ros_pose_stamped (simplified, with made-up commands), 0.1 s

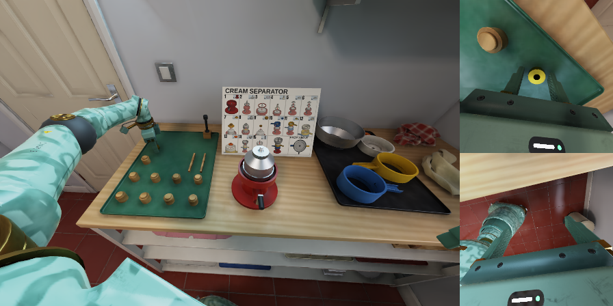R 400 -340 216, 0 0 -100, 37 -93 0, 110. L 529 582 21, 0 0 -100, 71 71 0, 48. Base. Head 23 43. Camera 147 32 508, 67 28 -68, 39 -92 0
right_pose: {position: {x: 0.3998, y: -0.3403, z: 0.2160}, orientation: {x: 0.982, y: 0.187, z: -0.002, w: 0.001}}
right_gripper: {position: 0.1100}
left_pose: {position: {x: 0.5289, y: 0.5815, z: 0.0207}, orientation: {x: 0.382, y: 0.924, z: 0.000, w: 0.001}}
left_gripper: {position: 0.0484}
base: {forward: 0.0000, left: 0.0000, turn_left: 0.000}
head: {pan: 0.396, tilt: 0.751}

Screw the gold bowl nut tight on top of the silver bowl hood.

right_pose: {position: {x: 0.3998, y: -0.3405, z: 0.2159}, orientation: {x: 0.982, y: 0.187, z: -0.002, w: 0.001}}
left_pose: {position: {x: 0.5283, y: 0.5813, z: 0.0205}, orientation: {x: 0.382, y: 0.924, z: 0.000, w: 0.001}}
left_gripper: {position: 0.0264}
base: {forward: 0.0000, left: 0.0002, turn_left: 0.000}
